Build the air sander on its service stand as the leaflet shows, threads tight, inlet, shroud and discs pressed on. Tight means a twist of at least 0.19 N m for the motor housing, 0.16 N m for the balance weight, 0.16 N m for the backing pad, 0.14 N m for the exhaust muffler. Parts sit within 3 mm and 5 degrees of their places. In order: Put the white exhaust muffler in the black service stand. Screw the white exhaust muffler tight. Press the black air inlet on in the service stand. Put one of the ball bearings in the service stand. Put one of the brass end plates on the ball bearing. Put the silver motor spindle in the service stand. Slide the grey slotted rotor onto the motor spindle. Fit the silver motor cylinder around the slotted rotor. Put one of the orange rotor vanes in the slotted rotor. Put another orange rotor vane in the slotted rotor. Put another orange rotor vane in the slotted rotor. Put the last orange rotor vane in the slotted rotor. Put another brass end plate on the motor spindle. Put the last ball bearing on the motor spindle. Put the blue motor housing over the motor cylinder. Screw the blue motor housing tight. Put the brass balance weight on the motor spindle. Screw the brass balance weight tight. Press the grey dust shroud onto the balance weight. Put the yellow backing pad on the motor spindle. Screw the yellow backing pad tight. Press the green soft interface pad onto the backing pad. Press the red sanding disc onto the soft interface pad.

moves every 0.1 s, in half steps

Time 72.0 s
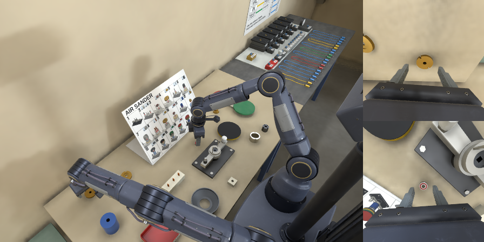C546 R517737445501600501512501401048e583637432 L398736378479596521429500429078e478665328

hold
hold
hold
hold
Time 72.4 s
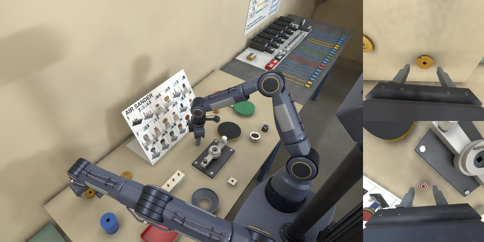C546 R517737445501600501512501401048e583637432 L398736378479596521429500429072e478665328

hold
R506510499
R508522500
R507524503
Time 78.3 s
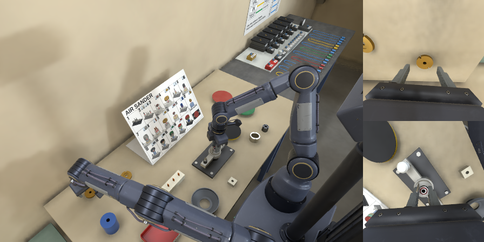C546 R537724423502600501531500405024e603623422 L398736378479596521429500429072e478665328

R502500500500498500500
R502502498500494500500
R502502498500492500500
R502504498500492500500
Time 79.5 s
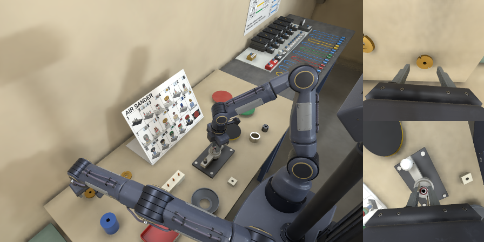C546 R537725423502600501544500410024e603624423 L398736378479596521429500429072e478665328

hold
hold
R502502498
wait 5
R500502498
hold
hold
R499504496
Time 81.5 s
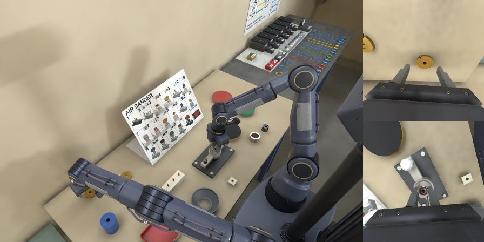C546 R537725423502600501544500410024e602624423 L398736378479596521429500429072e478665328

hold
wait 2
R500502498500496500500
R500502498500492500500
R500502498498492502500
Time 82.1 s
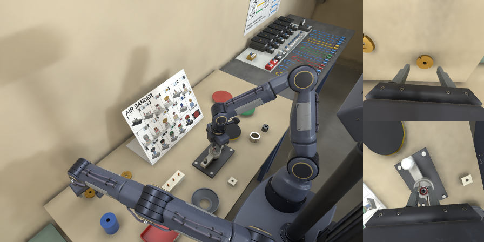C546 R537725423503600501548500412024e602624423 L398736378479596521429500429072e478665328

R497502496498492502500
R499502496500492500500
R501502496500492500500
R501502496500490502500
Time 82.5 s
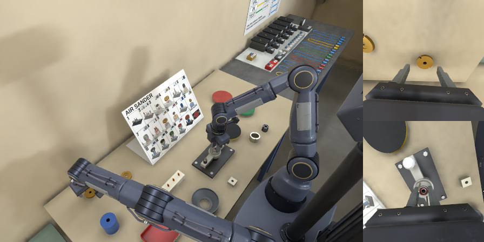C546 R537725423502600502552500415024e602624423 L398736378479596521429500429072e478665328

R502502498500490502500
R502502500498492500500
R502502500498492500500
R500502500
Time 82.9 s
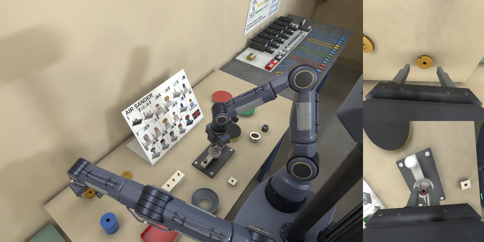C546 R537725423502600501557500418024e603624423 L398736378479596521429500429072e478665328

hold
hold
R500502498
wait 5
R500502500
hold
R498502500
R498502498
hold
R499502496
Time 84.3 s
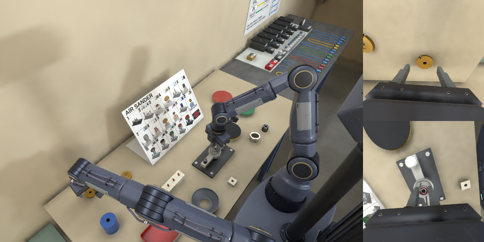C546 R537725423502600501558500418024e602624424 L398736378479596521429500429072e478666328

R501502496
hold
R502502498
R502502500
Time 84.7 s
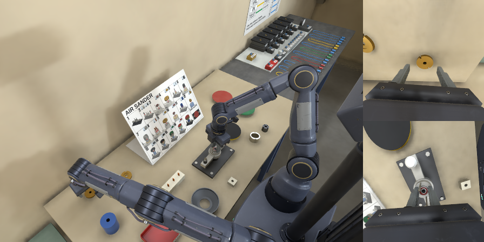C546 R537725423502600502558500418024e603624423 L398736378479596521429500429072e478665328

hold
R500502498
hold
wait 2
R500502498500496500500
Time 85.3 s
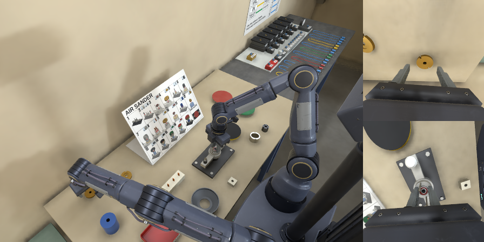C546 R537725423502600502558500418024e603624424 L398736378479596521429500429072e478665328

R500502500500494500500
R502502500500492502500
R502502502500492502500
R500502502500492500500
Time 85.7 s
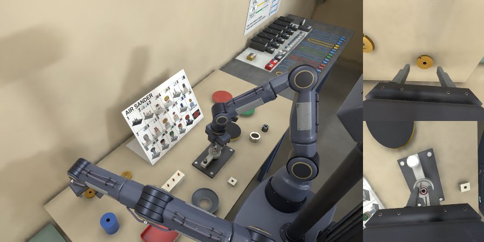C546 R537725423502600502562500422024e603624424 L398736378479596521429500429072e478665328

R498502500500492500500
R498502498500492502500
R498502498500492502500
R499502496498492502500
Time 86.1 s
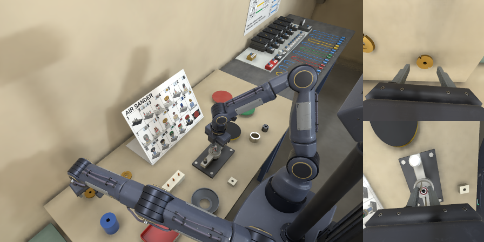C546 R537725423502600502566500425024e602624424 L398736378479596521429500429072e478665328

R501502496498492502500
R502500498
R504500497500498500500
R502502500
hold
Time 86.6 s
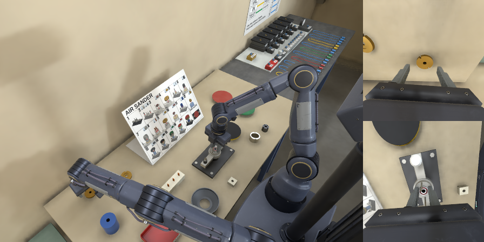C546 R537725423502600502569500428024e603624424 L398736378479596521429500429072e478665328

R500502500
hold
hold
R500500498 L500516498
R500498498500500502515 L499530494
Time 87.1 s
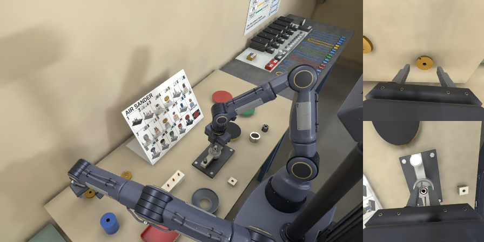C546 R537725423502600502569500428024e603625424 L398738378479596521429500429072e478666328

R500498498500500500510 L501532494
L504520497
L504510499
hold
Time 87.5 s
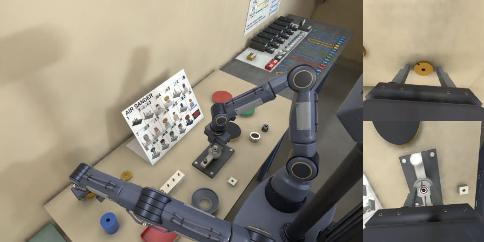C546 R536725423502600502569500428034e602625424 L398742377479596521429500429072e477668328

hold
L502498500500500500466
hold
hold
hold
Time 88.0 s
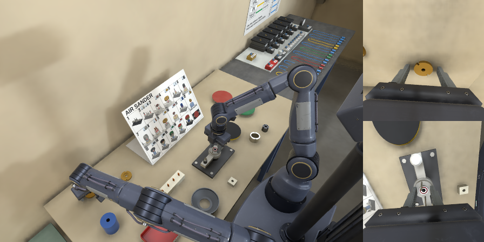C546 R537725423502600502569500428034e602625424 L398742377480596521429500429072e477668328

hold
hold
hold
hold
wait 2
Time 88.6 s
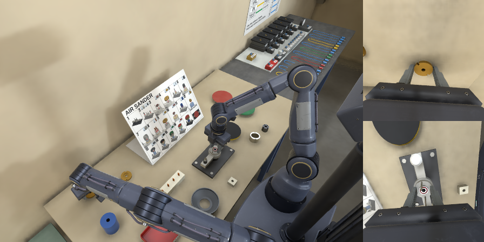C546 R537725423502600502569500428034e602625424 L398742377479596521429500429049e477668328

R502474500 L504472501
R504448501 L511446502
R511426504 L537436509500494502500
R520422510500502502503 L567444517500486500500
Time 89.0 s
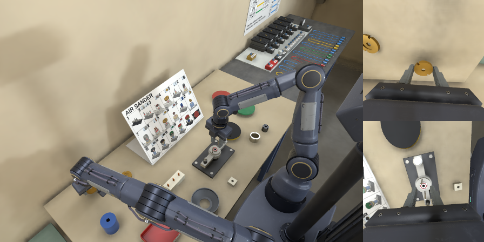C546 R538713423502600502569500428034e607623422 L403733378478595521432500427049e480661327

R546440525498514502500 L589456526500482500500
R570468543498524500506 L599470533500482500500
R585490554500530500500 L605476533500480500500
R587506555500530500508 L600476530498480498500
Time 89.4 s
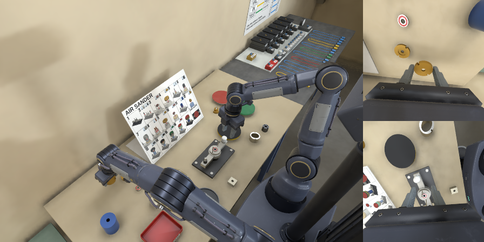C546 R552708433501600501555501416042e622620416 L424726385475595517443500418049e492643327

R591510557500530500500 L598476531500480498500
R594506558500530500503 L597478533500480500500
R595504554500530500500 L595480533500480500500
R595506552500530500503 L591484534500480498500
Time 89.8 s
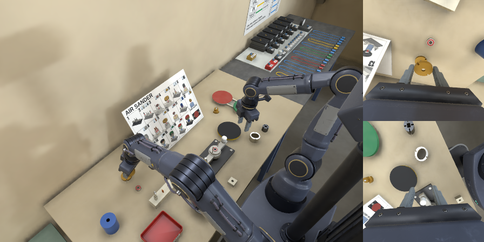C546 R573709445501600500535500406048e633618409 L444722392473595513456500410049e505633331

R595506552500530500500 L593482536500480498500
R591502553500530500500 L595478533500480500500
R591504553502530500500 L597474533500480500500
R591508553502528500505 L596472531500480500500
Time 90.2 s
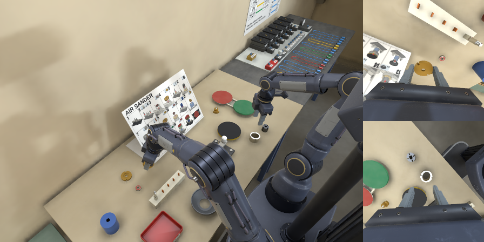C546 R592711456500600500513500401053e638618402 L464717400472596509470500405049e517627334

R589512555500530500500 L596472531500480500500
R585518554500530500500 L594472530500480500500
R565536540500522498500 L594474528500480498500
R546556525502514498500 L597476527500480498500
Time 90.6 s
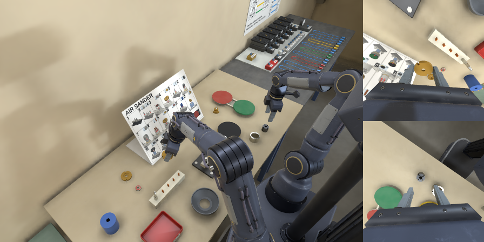C546 R608717467500600499494499400053e636618404 L485712406471596505485500401049e528623337

R525568511502508500500 L599480526500480500500
R508566500500502500505 L597480527500480500500
R499548496 L594478530500480500500
R497530496502500500500 L594474531500480500500
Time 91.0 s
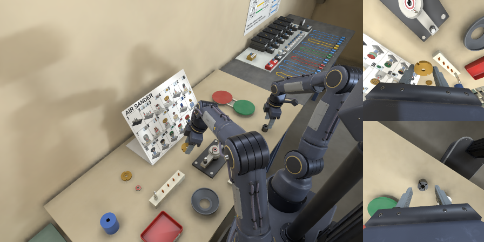C546 R610730468500600499492499400058e632619412 L506708413470595500500500400049e539622341

R500514498502500500496 L592476530500480500500
L588478529500480498500
L592478530500480500500
R499498496500500500507 L596482529502480500500
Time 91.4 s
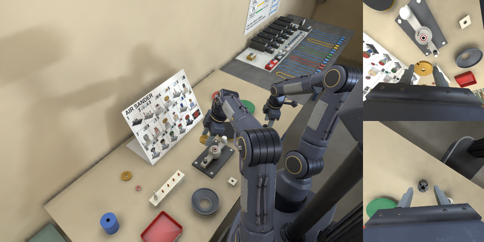C546 R610731468501600500492500400054e632620413 L526703420471595495516500401049e549624347

L580498522502484500500
L554514513500490500500
L528526506
L508532500
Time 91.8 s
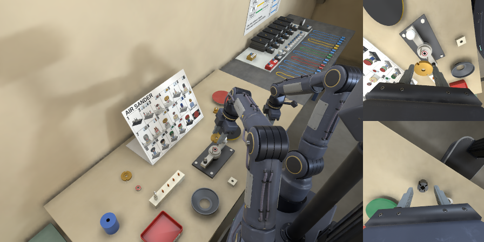C546 R610731468501600500492500400055e632620413 L536706423471595493522500402049e555626352

L500530498
L500520498
hold
hold
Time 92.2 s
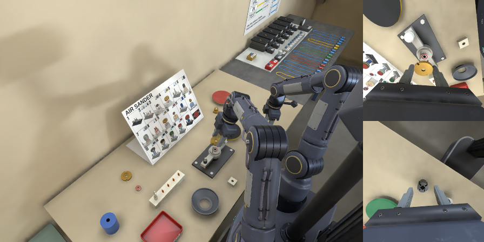C546 R610731468501600500492500400055e632620413 L537711423471596493522500402049e555627353

L500498498
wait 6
R499496496 L499498494
R497496496
hold
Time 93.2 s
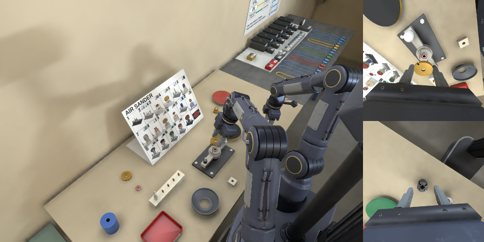C546 R610731467500600500492500400055e632620413 L536711423471596493522500402049e555627353

hold
hold
L502500498
L503500495502498500500
L505504495
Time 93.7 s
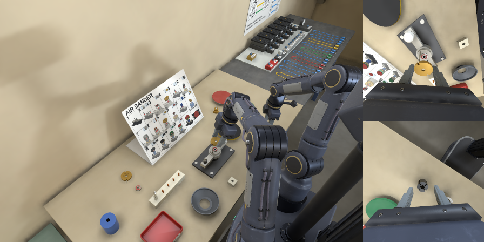C546 R610731468501600500492500400055e632620413 L537711423471596494523500403049e555627353

L503506495
L501510496
L499510496
L501510496
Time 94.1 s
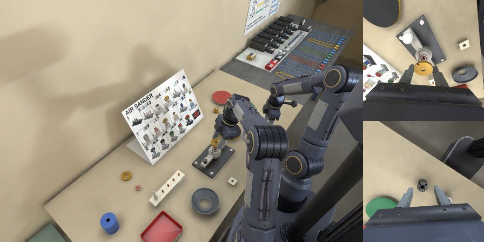C546 R610731467501600500492500400055e632620413 L537713423471596494523501403049e556627353

L502510498
L504510497
L504512497
L504510497
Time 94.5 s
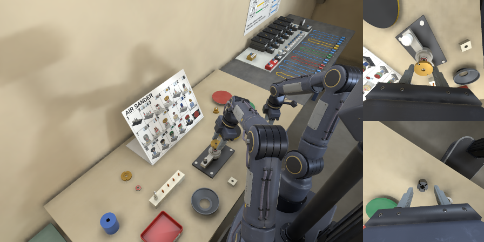C546 R610731468501600500492500400055e632620413 L537716423471596494522501403049e556628354

L503512495500500498500
L503512495
L501510496
L501508496
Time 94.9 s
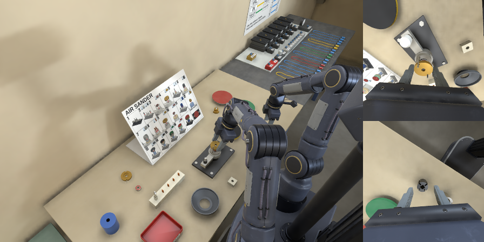C546 R610731468501600500492500400055e632620413 L537719423472596494522501403049e556628355

L501508496
L501510496
L501510496
L502508498
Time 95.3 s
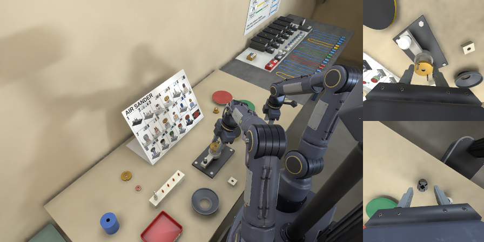C546 R610731468501600500492500400055e632620413 L537721423472596494522501403049e556629355

L502508498
L502510498
L502510498
L502508498
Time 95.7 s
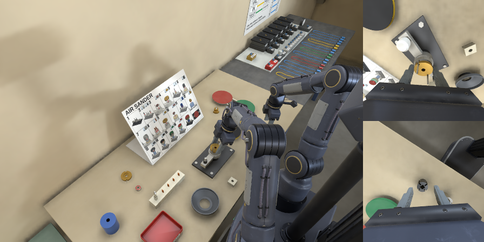C546 R610731467501600500492500400055e632620413 L537723423472596494522500403049e556630357

L504508497
L504510497
L502510498
L502496498
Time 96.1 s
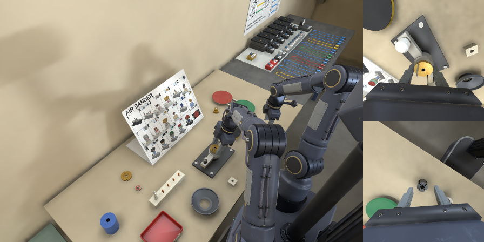C546 R610731467501600500492500400055e632620413 L537724423471596494522501403049e556630357

L502496498
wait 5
L502500498
L500502498
L497504496500498500500
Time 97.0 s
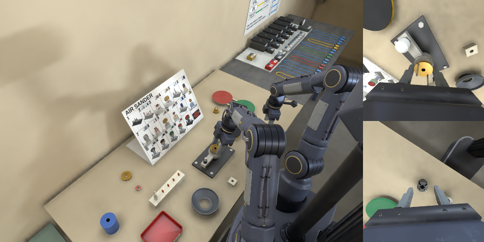C546 R610731467500600500492500400055e632620413 L537724423472596494522500403049e556630357

hold
L499502496500502500500
L499502496500504500500
L501502496500502500500
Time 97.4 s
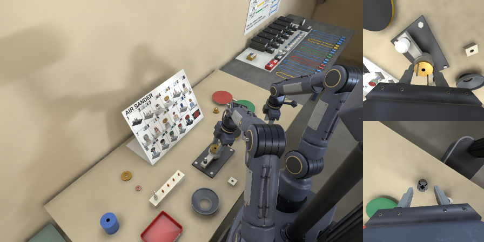C546 R610731467501600500492500400055e632620413 L537724423471596494521501402049e556630357

L502502498500498500500
L502502498500496500500
hold
L500502498500502500500
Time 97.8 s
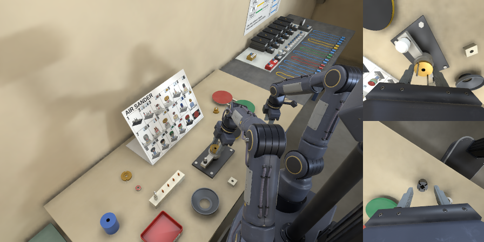C546 R610731467501600500492500400055e632620413 L537724423471596494523500403049e556630357

L500502498500504500500
hold
L499500496500498500500
hold
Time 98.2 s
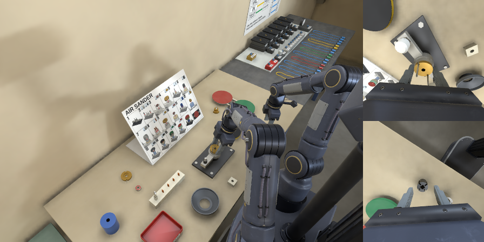C546 R610731468501600500492500400055e632620413 L537725423472596494522500402049e556630357

hold
L500500498500500500515
L500500498500500500509
hold
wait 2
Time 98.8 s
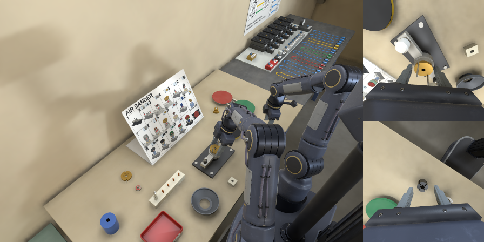C546 R610731468501600500492500400055e632620413 L537725423472596494522500403058e556631357

hold
L501490496
L501468496
L497444496
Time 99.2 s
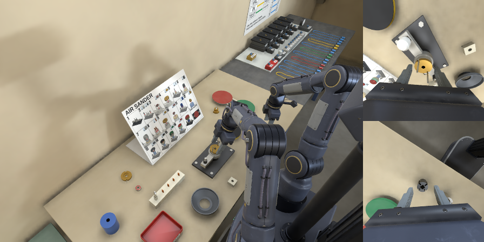C546 R610731468501600500492500400055e632620413 L537722423472596494522500403058e556630356

L492426493
L482428481500504498497
L457448460499516494507
L435474442498528492490
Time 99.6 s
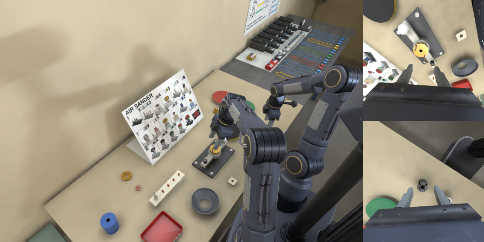C546 R610731468500600500492500400055e632620413 L530708417474596496514499401055e552624348

L423496432498532490495
L423506432498530490493
L425506432498530490500
L431506433496530491491
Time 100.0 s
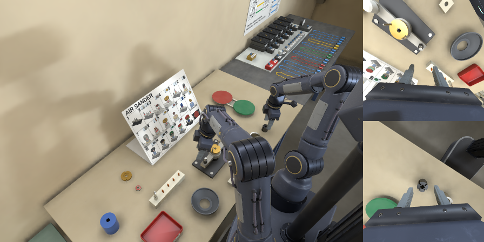C546 R610731467500600500492500400055e632620413 L514709403481598500490498400045e539619334

L429510431496530491500
L427512433498530490497
L425510434498530490500
L423510432498530490497
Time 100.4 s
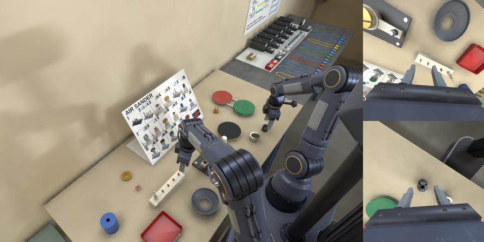C546 R610731467500600500492500400055e632620413 L500711391487599501471497404043e530618323

L427512433496530491500
L427514433496530491497
L427512433498530492500
L427512433498528492500
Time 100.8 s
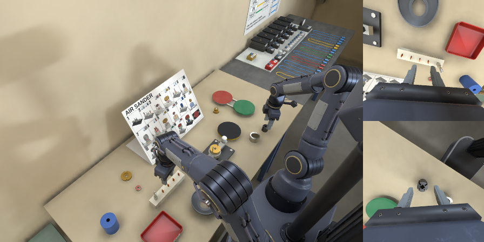C546 R610731467500600500492500400055e632620413 L482714375495600501448499415037e522620316

L439510443498524492500
L452506455499520494497
L465504468499516496500
L476502481498510498500
